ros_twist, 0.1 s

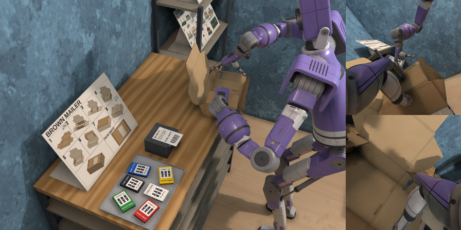R 451 -158 887, -15 -4 -99, 96 22 -15, 96, tips 17 -31 114, 21 91 125, 4 152 103, -12 91 121. L 402 85 913, 11 -45 -89, -20 86 -46, 54, tips 15 -12 125, 21 -81 125, 4 -81 125, -13 -82 122. Base. Camera 67 1389 2067, 30 -66 -68, -91 -41 0

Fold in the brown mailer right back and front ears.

right_twist: {linear: {x: -0.007, y: -0.004, z: -0.001}, angular: {x: 0.00, y: 0.00, z: 0.00}}
right_gripper: {position: 0.096}
right_thumb: {thumb_x: 0.000, thumb_y: 0.000, thumb_z: 0.000}
right_index: {index_x: 0.000, index_y: 0.000, index_z: 0.000}
right_middle: {middle_x: 0.003, middle_y: -0.006, middle_z: 0.010}
right_ring: {ring_x: 0.000, ring_y: 0.000, ring_z: 0.000}
left_twist: {linear: {x: 0.000, y: 0.000, z: 0.000}, angular: {x: 0.00, y: 0.00, z: 0.00}}
left_gripper: {position: 0.054}
left_thumb: {thumb_x: 0.000, thumb_y: 0.000, thumb_z: 0.000}
left_index: {index_x: 0.000, index_y: 0.000, index_z: 0.000}
left_middle: {middle_x: 0.000, middle_y: 0.000, middle_z: 0.000}
left_ring: {ring_x: 0.000, ring_y: 0.000, ring_z: 0.000}
cmd_vel: {linear: {x: 0.000, y: 0.000}, angular: {z: 0.00}}
